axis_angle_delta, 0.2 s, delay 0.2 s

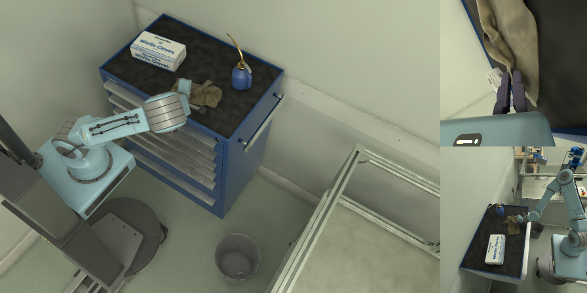R 511 -134 987, 82 21 -53, -51 -14 -85, 5. Base. Camera -229 -741 2095, 46 27 -85, 55 -84 2

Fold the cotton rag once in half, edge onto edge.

position: -0.1 -0.1 0.1; gripper: 1.6
